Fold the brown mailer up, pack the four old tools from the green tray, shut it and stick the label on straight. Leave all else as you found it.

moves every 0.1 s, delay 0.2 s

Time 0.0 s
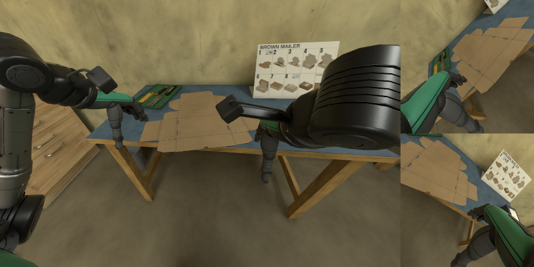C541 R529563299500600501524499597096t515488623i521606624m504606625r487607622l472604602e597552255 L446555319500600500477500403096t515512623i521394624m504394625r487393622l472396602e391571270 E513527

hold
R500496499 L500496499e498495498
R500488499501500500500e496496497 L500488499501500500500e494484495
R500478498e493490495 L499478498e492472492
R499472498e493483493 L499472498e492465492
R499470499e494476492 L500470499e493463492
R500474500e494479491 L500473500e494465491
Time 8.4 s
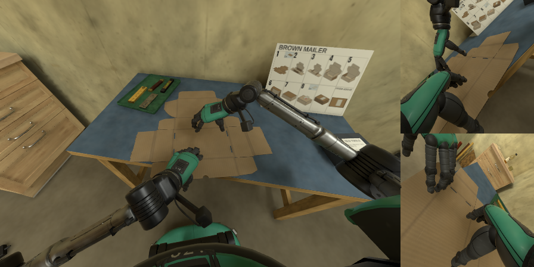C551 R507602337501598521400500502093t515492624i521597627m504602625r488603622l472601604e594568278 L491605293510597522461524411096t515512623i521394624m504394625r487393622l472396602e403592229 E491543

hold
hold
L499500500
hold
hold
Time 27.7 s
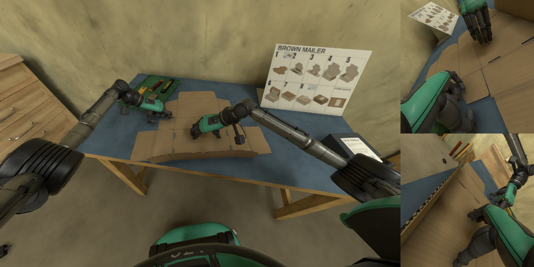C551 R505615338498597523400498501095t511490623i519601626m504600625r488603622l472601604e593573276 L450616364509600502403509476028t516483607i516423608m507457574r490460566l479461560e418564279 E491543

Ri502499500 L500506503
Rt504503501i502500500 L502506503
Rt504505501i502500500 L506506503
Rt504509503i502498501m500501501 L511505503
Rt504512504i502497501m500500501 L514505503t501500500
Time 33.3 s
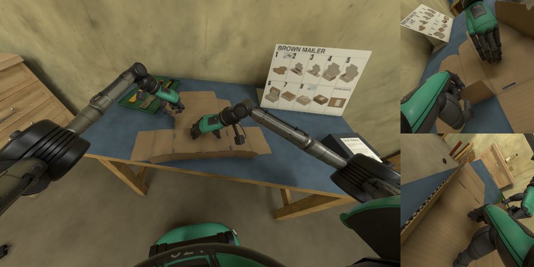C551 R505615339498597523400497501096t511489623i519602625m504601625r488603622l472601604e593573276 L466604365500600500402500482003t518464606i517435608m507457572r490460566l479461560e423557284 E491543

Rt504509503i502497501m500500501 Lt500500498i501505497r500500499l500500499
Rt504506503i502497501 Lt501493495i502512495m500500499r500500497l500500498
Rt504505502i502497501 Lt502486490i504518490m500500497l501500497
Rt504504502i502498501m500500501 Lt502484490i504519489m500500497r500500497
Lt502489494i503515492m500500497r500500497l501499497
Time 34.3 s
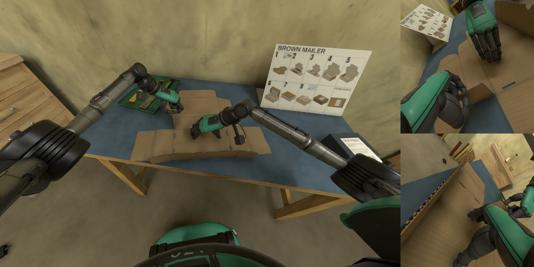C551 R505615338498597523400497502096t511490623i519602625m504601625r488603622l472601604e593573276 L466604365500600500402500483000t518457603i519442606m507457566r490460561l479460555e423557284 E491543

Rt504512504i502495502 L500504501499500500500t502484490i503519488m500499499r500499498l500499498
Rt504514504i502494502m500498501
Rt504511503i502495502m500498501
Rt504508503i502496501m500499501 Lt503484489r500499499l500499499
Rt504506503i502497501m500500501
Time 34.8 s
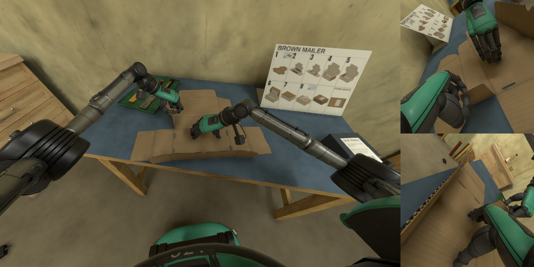C551 R505616338498597523400497501096t511491623i519602625m504601625r488603622l472601604e593573276 L466604365500600500402500483000t518457604i519443607m507455563r490459557l478459551e423556284 E491543

Rt504505502i502498501
Ri502499500
Rt505505502m500501501 L500502498501501501500
Rt505508503i502498501m500500501 L501496490506503501500
Rt504514504i502495501m500499501 L502492480511503501500
Rt504520504i502492502m500497501 L504492473513502501500
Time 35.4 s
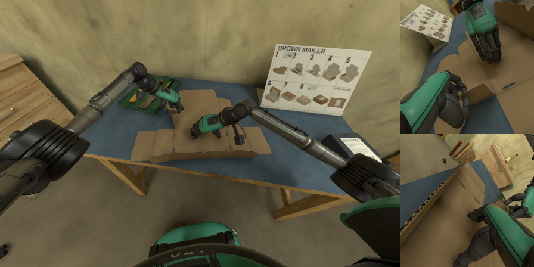C551 R505615338498597523400498502096t511489623i519601626m504600625r488603622l472601604e593573276 L466603365500600501401500483000t518457604i519443608m507455563r490458556l478458551e422557284 E491543

Rt504518504i502493502m500497501 L507496471513500501500
Rt504513503i502496501m500499501 L510501471513498501500
L512506471513496500500e470515469
Rt504514504i502495502 L512512471513495499500e473514468
Rt504513503i502496501 L511517473513495499500
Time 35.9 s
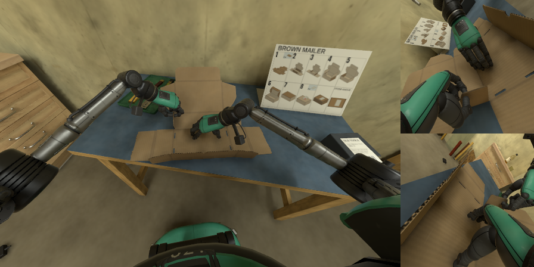C551 R505615339498597523400498502096t511489623i519601626m504600625r488603622l472601604e593573276 L469599353498597523401502484000t517457604i519443608m507455563r490458556l478458551e404566271 E491543

Rt504510503i502497501m500500501 L509522474513497499500
L507522479511499499500
Rt505510503m500499501 L504517488506500500500t504485492i504519485r500499500
Rt505508502
Rt505507502i502497501
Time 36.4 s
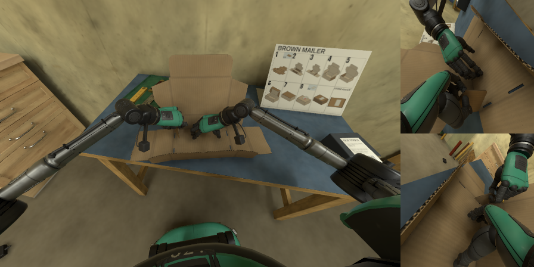C551 R505615339498597523400498502096t510490623i519602625m504601625r488603622l472601604e593573276 L473604341497589545403508478000t517457602i519442609m507455563r490458556l478458551e394572256 E491543

Rt505506502
Rt505505502i502498501m500500501
Rt505504502 L501508503
Ri502499500m500501500 L502511503
Rt505507503i502497501m500500501 L501514502t505486493i505520484
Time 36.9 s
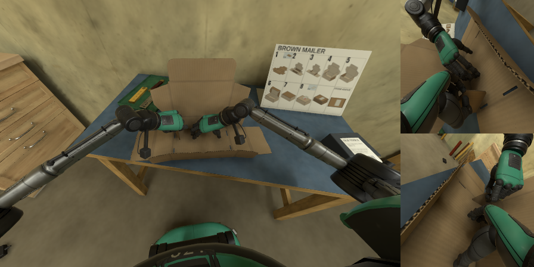C551 R505615339498597523400498502096t510490623i519602625m504601625r488603622l472601604e593573276 L473605340497588547403508478000t517457602i518442608m507455563r490457556l478458551e393573255 E491543

Rt505512503i502495501m500499501 L501516503
L500515504
Rt505509503i502497501 L500517504t502485492i504519487
R503522501t505506503i502498501m500500501 L499518503
Rt505505503i502499501 L499518503
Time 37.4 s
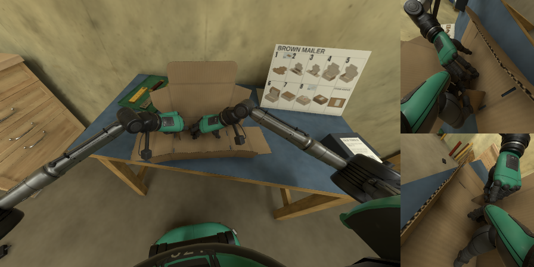C551 R505616339497597523400497502095t510491623i519601625m504601625r488603622l472601604e593573276 L473606340497588548403509478000t519457602i518443607m507455563r490457556l478458551e393574255 E491543

R503523502t505504502 L499518503
R503523502i503499501m501501501
hold
Rt505507503i503497501m500500501
Ri503497501
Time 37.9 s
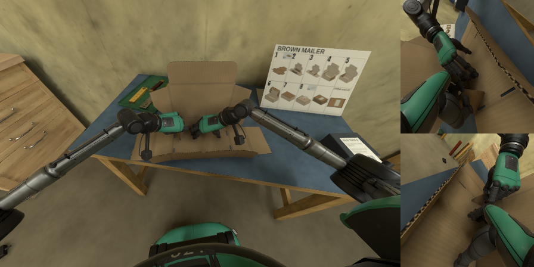C551 R505616339498597523400498502096t510490623i518602625m504601625r488603622l472601604e593573277 L473607340498587548403510478000t518457601i518442607m507455563r490457556l478458551e393574255 E491543

R503518501t505511503i502492501m500495500r500496500l500498501
R503505499t505521504i502487502m500493500 L499520503
R506490497496501497500t506532504i502480503m501489501r500492500l500495503
R512475494495504499500t506531503i502480503 L499520503
R520462492492508500500t503520499i501488500m500494500r500494500l500496502
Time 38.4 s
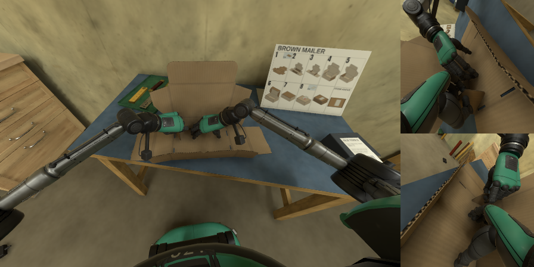C551 R506615338499597522400498502091t509494624i518602625m503599625r488600622l472598605e593573276 L474607340498588548403510478000t518457601i519443607m507455563r490457556l478458551e393574254 E491543

R531457489488512501500t502510498i501494499m500496500r500496500l500497501
R540460484485516501500t500474497i501511498l500490502
R545470476484519502500t499477498i500507499m500493500r500493500
R545483469484519502500t499496498i500493499m500488500r500485500l500491501
R542495464486519503500l500494500
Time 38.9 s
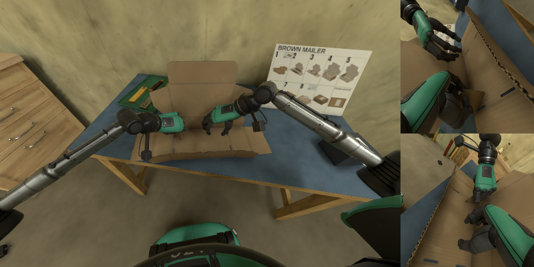C551 R518597331500600508402499518049t516522626i521583627m504588626r488592622l472590608e603564272 L474607339498588548403510478000t518458601i519443607m507455562r490457556l478458551e393574254 E491543

R539502461487518502500t500498500i500502500m500499500r499500500l500498500
R536506460488517502500t500498500i500503500m500497500r499500500l500495500e525403457 Le503504499
R535506461488516502500t500503500i500497500m500496500r500495500e509402460
R535509464489518502500t500511500i500490500m500494500r501495500l500495500
R532514466490520502500t500504500i500499500m500498500r501494500
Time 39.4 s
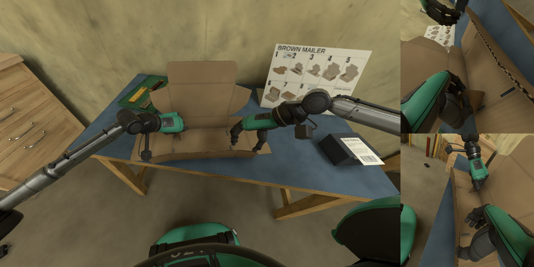C551 R537593311494599486412502548056t515510625i521583626m504579626r487581622l472580609e621532251 L473607340498587548403510478000t518458601i519443607m507455562r490457556l478458551e393574254 E491543

R524522475492520501500t501511498i500495499m500497499r500498500l501500500
R513531486496519499500t500501499i500497499m500500499l500501500
R504536496498517497500t500498500i500499500m500503500r500503500l500503500
R501529509499515496500l500502500e492490532
R501518523499514495500e497504527
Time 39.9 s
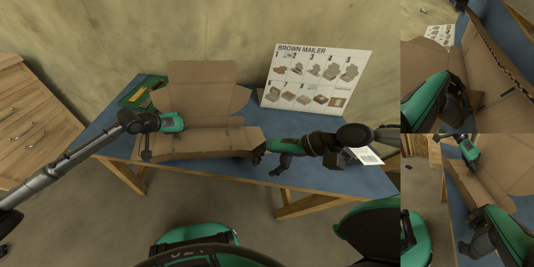C551 R551601295486596478433507573035t515522624i521574625m504572625r488574622l473576609e618504238 L473607340498587548403510478000t518458601i519443607m507455562r490457556l478458551e393574254 E491543

R500507536499515494500t500497500i500503500m500503500r500503500l500503500
R499500543499518493500t500499500i500501500m500501500r500502500l500501500
R493495543499521492500t500497500i500504500m500504500r499504500l500503500
R486494539498523491500t500499500i500501500m500502500r499500500l500501500
R480496532499524492500t500496500i500504500m500506500r500503500l500504500
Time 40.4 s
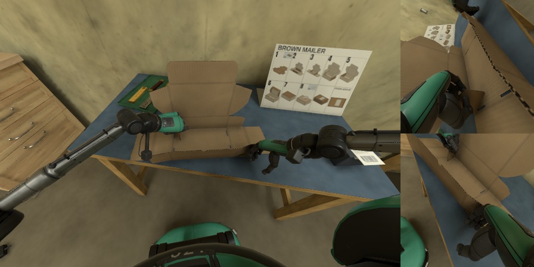C551 R551609305488597479454514588045t515516624i521577626m504576625r488578622l472580609e619510249 L473607339498587548403510478000t518458601i519443607m507455562r490457556l478458551e393574254 E491543

R476499526500525492500m500506500e486607514
R470500518501524492500t500496500i500505500r500504500l500504500
R464501510502523492500i500504500m500501500
R465502504503519493500t500501500i501501500m500497500r500499500l500498500
R468502501504511494500i501499499
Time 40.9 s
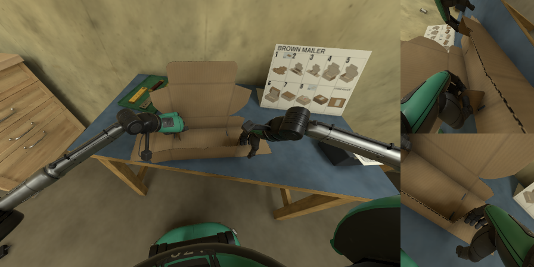C551 R541607319492598482495518598055t515512624i521581626m504583625r487582622l472585609e616554255 L473607340498587548403510478000t518458601i519443607m507455562r490457556l478458551e393574254 E491543

R473503500503502495500t500506500i500496500m500495500r500495500l500496500
R478504498503495497500i500495500m500495500r500495500l500496500
R482504496502491499500t500509500i500494500m500490500r500490500l500491500
R485503494502490500500t500504500i500501500m500495500r500495500l500496500
R487502493501490500500t500507500m500492500r500492500l500493500
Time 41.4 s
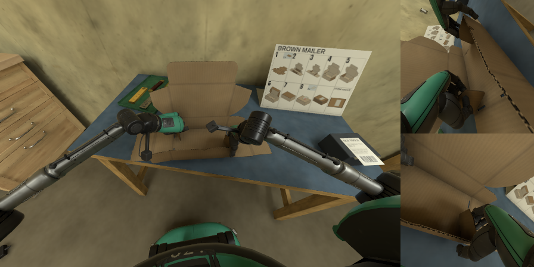C551 R527608319498599489513511599047t515516624i521579625m504578625r487578622l472581609e601574265 L474607340498587548403510478000t518458601i519443607m507455562r490457556l478458551e393574254 E491543

R489502493500491500500t500510500m500489500r500489500l500490500
R492502495500494500500t500511500r500494500l500489500
R495502498t500501500i500499500m500500499r500501500l501500500
R501498503499499500500t500496500l500504500
R508492508t500493500i500497500m500506500r500505500l500507500
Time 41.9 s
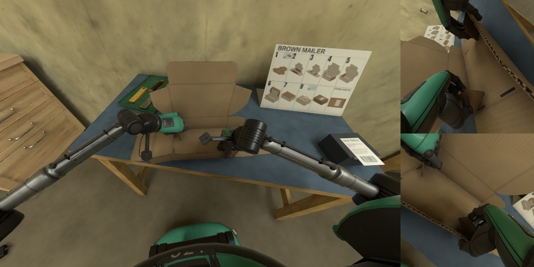C551 R521608315500600492498508600029t515528624i521580625m504565626r487565622l472567610e600575265 L473607340498587548403510478000t518458601i519443607m507455562r490457556l478458551e393574254 E491543

R516484512499499501500t500493500i500496500m500506500r500506500l500507500
R522478512499497504500t500489500i500501500m500511500r500512500l500511500
R526473510499488507500t500494500i500498500m500506500r500507500l500506500
R525470508499475509500t500490499i501504500m500509500r500509500l500508499
R526475508500467509500t500496499i500501500m500503500r500502500l500503500
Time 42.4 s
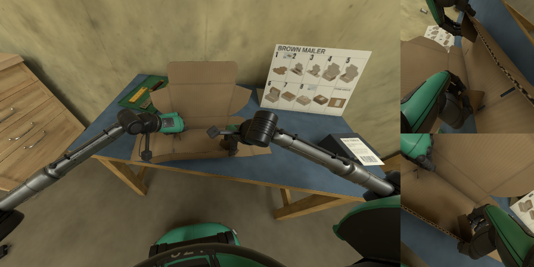C551 R526602317498600491495509600042t515519625i521578626m504574625r487575622l472577610e605569263 L474607340498587548403510478000t518458601i519443607m507455562r490457556l478458551e393574254 E491543

R528485512504467508500t500493500i500507500m500507500r500507500l500508500
R530494514506469507500i500505500m500506500l501505500e516400478
R531499517508472506500i500505500m500505500l500504499e504419485
R533501520509476506500t500493500i500508500m500508500r500508499l500506498e499453488
R534504520509479506500i500508500m500507500e500487490
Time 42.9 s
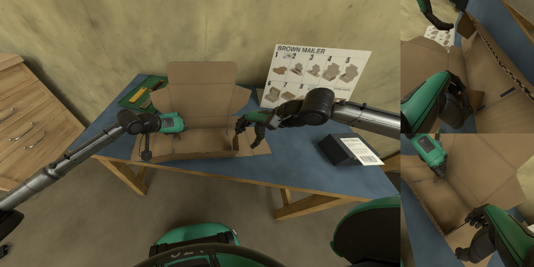C551 R539592321490599492448502585061t515508624i521584626m504584625r487585622l472588609e621531251 L473607340498587548403510478000t518458601i519443607m507455562r490457556l478458551e393574254 E491543

R535506519509479505500t500499500i500502500m500501500r500502500l501500500e503509491
R536507520510476506500t500497500i500503500m500503500r500503500l500502499e503521497
R538506521511474506500t500497500e502523502
R537506521511474506500
R524505514507483504500
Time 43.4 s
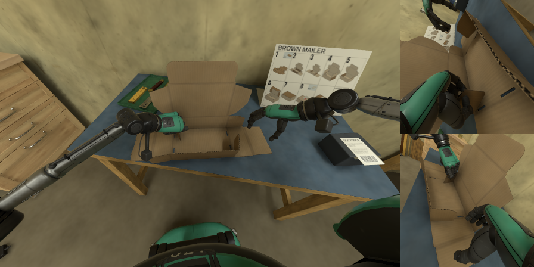C551 R557593329484599503420485558073t515503624i521591626m504591625r487592622l473592608e622523246 L473607340498587548403510478000t518458601i519443607m507455562r490457556l478458551e393574254 E491543

R509503508503492501500
R500502503
hold
hold
hold
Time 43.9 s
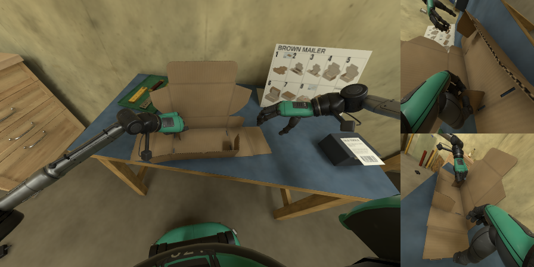C551 R567594334477597509409475534079t515499624i521594626m504594625r487594621l472595607e622529249 L473607340498587548403510478000t518458601i519443607m507455562r490457556l478458551e393574254 E491543

hold
R500503505
R500503506
hold
R500502504
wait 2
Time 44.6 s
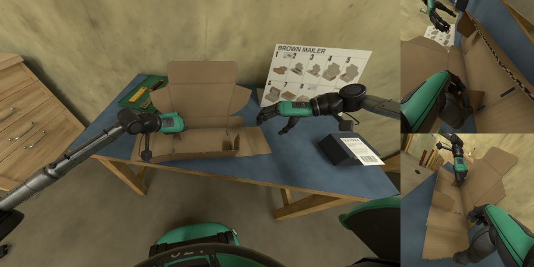C551 R567594335478597509409476535079t515499624i521594626m504594625r487594621l472595607e622530249 L474607339498587548403510478000t518458601i519443607m507455562r490457556l478458551e393574254 E491543

hold
Rt509505501i500505499m500502500
Rt536524499i502517495m500511499r500506500l500501500
Rt555551485i504537483m500529497r499519498l497508496
Rt546573465i505538478m500547485r497532490l493515491
Rt510578454i504529478m501541482r496535483l490520485
Rt485556464i502515486r497529480l492517485
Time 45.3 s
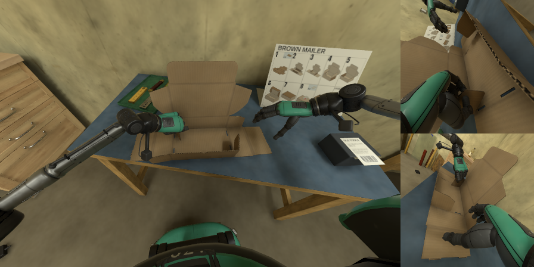C551 R567594335478597509409476535070t563534618i524622615m504616624r487608621l470600605e622530249 L474607340498587548403510478000t518458601i519443607m507455562r490457556l478458551e393574254 E491543

Rt484526483m500508493r498515489
Rt488508497i501500500m500499500r499507494
Rt496496507i501490510m500464518r500488509l499498502
Rt490489513i502483515m500412507r503440520l503473516
Rt484482515i502472520m501400463r507402491l512431507
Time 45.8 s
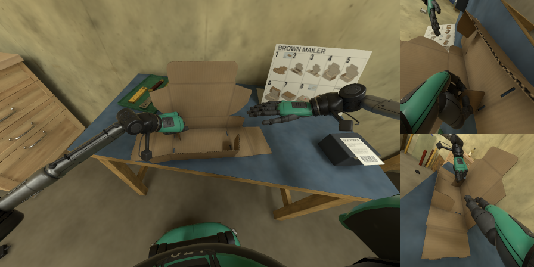C551 R567594335478597509409476535027t559601577i527642599m504646609r483642601l461620588e622530249 L474607340498587548403510478000t518458601i519443607m507455562r490457556l478458551e393574254 E491543

Rt479483511i501478514m501436442r507415450l516423471
Rt483489505m501480456r505458444l511450451
Rt490496502i500494502
Rt498497501i500497501m500500493l503500488
Rr500501494l501501496
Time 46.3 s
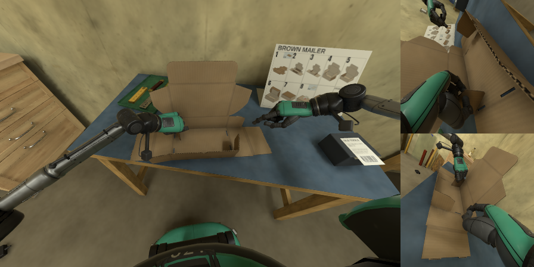C551 R567594335478597509409476535000t534581594i529612621m505540569r490536566l477536563e622530249 L474607340498587548403510478000t518458601i519443607m507455562r490457556l478458551e393574254 E491543

R503505519500497501500t501498500
R509510542500494502500r500501497l500500498
R513514558500491503500t499499500l500500499
R514516562500491503500
R509517556500492502500
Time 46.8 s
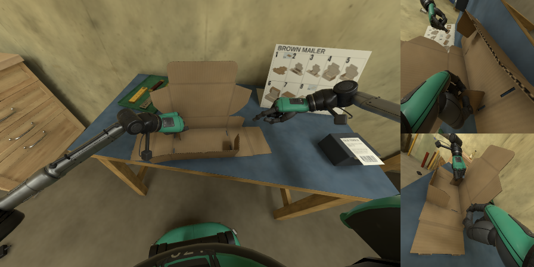C551 R569596344475597508408474530000t533579594i529610621m505540564r490537559l478537555e620538255 L474607340498587548403510478000t518458601i519443607m507455562r490457556l478458551e393574254 E491543

R504518548500493502500
R500521541500494501500
R492528534
R483533525
R479531509
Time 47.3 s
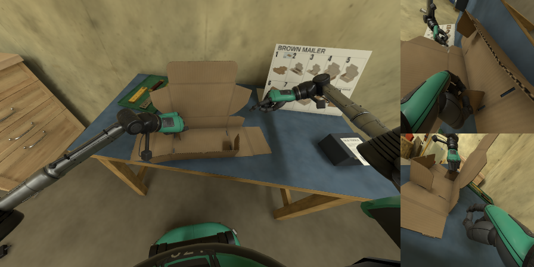C551 R572604367470595504406470517000t533578595i529610621m505540564r490538559l478537554e599555283 L473607339498587548403510478000t518458601i519443607m507455562r490457556l478458551e393574254 E491543

R480523494
R484515482501499500500e527512473
R488509475501498501500
R493503467500497502500
R497496461
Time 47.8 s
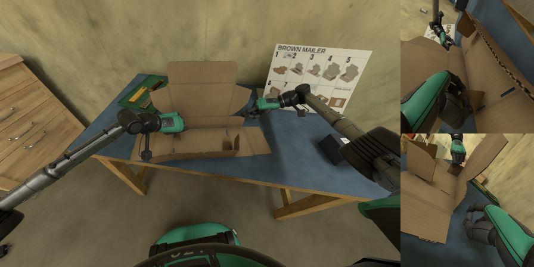C551 R563615366471595505406470516000t533578595i529610621m505540564r490538559l478537554e593560285 L473607340498587548403510478000t518458601i519443607m507455562r490457556l478458551e393574254 E491543

R495488460498504497500
R488484462495511491500
R479483464492520488500i501501500
R474486467489526488500
R472489473489530491500i501502499
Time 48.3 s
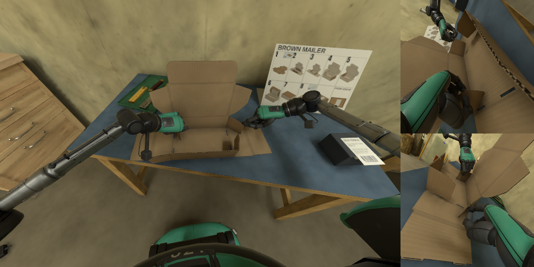C551 R559611346478597504406477525000t533578595i528609622m505540564r490538559l478537554e611554266 L473607339498587548403510478000t518458601i519443607m507455562r490457556l478458551e393574254 E491543

R472492479491530493500
R471495484493530496500i503504498
R467499488496529498500i504506498
R465501492498529499500
R462503497501529500500i507508498
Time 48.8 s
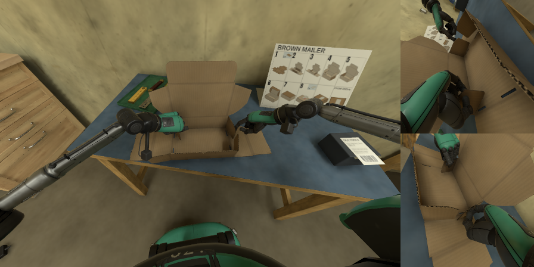C551 R547605334490599498429494571000t533578595i524602623m505540564r490538559l478537554e619540255 L473607340498587548403510478000t518458601i519443607m507455562r490457556l478458551e393574254 E491543

R460506503504529501500i509509497
R459508509508525501500i511510497e481540523
R461510513510520501500i513516494
R470509511507511500500i514513496
R483506506i515517492
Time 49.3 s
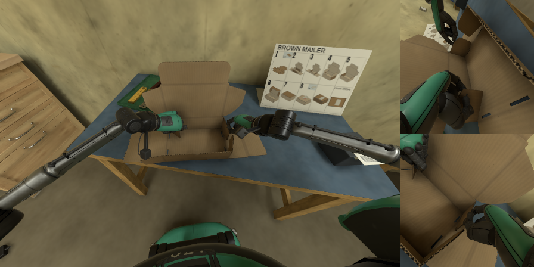C551 R531607334490599510472487595000t532579593i521601624m505540564r490538559l478537554e616549260 L472607341497587548403509477000t519459601i518442608m507455562r490457556l478458551e393574254 E491543

R502492498499494498500i512513494
R512479489496485498500i513515492
R519467488495479498500i513513493
R523465492495477498500
R532473501495474497500i502502499
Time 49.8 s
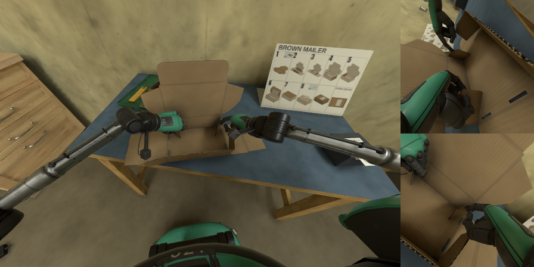C551 R530603332490599512469486594000t533578594i532614619m505541564r490538559l478537554e614552261 L472607340497588548403509478000t520459602i518442608m507455561r490457556l478458551e393574253 E491543

R542484509496472495500i493493504
R549490514497472495500i492491505 L504519498
R551494516498471496500i493492504
R552496516498470496500 L504519497
R546502515499466498500
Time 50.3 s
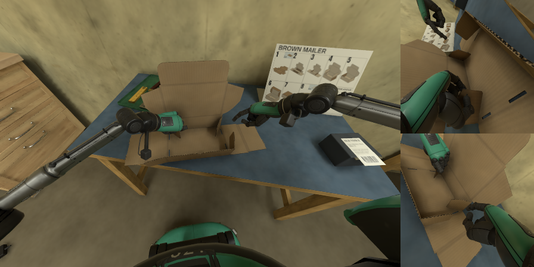C551 R549592333495600503431495573000t533578595i532613620m505541564r490538559l478537554e621534252 L472607340497588548403509478000t520459601i518442608m507455561r490457556l478458551e393574253 E491543

R537512512499462501500
R528523510500459505500
R520531508501458507500
R512528506501467506500
R504516503500483503500
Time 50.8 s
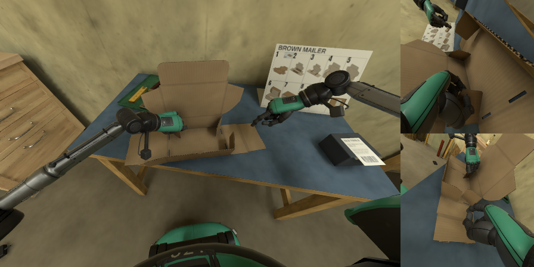C551 R568597338494600500402494519000t533578595i529610621m505541564r490538559l478537554e619539257 L472607340497588548403509478000t520459601i518442608m507455561r490457556l478458551e393574253 E491543

R501506502500495500500
R501502501
hold
hold
hold
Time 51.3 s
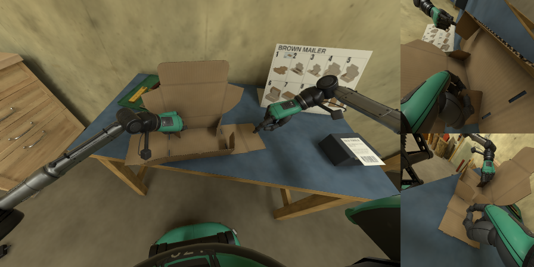C551 R570602339491600500400491497000t533578595i529610621m505541564r490538559l478537554e615547264 L472607341497588548403509478000t520459601i518442608m507455561r490457556l478458551e394574254 E491543

Rt500492509i497499501m500500501
Rt496467527i492498502m501501504r500501501l500500501
Rt490438531i490497502m501501506r500501503
Rt486425519i491496502m501502508r500502506l501501503
Rt486441503i494497501m500502507
Rt491467495m500502504l501501503
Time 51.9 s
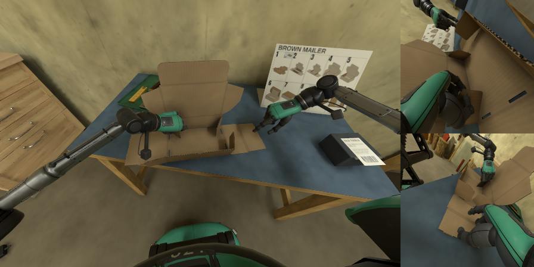C551 R570602339491600500400491497026t527534625i520608623m506541569r490538561l478537555e615547264 L472607340497588548403509478000t520459601i518442608m507455561r490457556l478458551e393574253 E491543

Rr500500502l500501503
Rr500501501l500500501
R499504502t499507501i499497501l500501501
R496512505500498500500t500509501i499495501
R492521508500497500500t500511501i499493501
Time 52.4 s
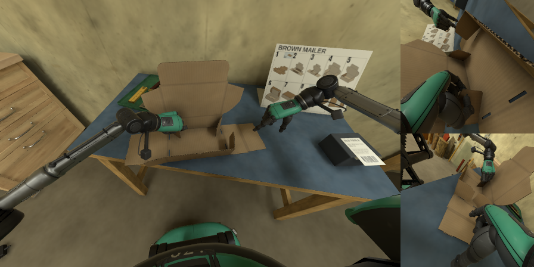C551 R570602339491600500400491497071t515488623i516606624m506543574r491540566l479539559e615547264 L472607340497588548403509478000t520459601i518442608m507455561r490457556l478458551e393574253 E491543

R490526511499497500500t500510500i500490501
R490527511499497500500t500511494i500487495
R490526511500496500500t500513487i500488492e487512514
R491523509t501511484i501489485
R495515506501498500500t500504491i501491487
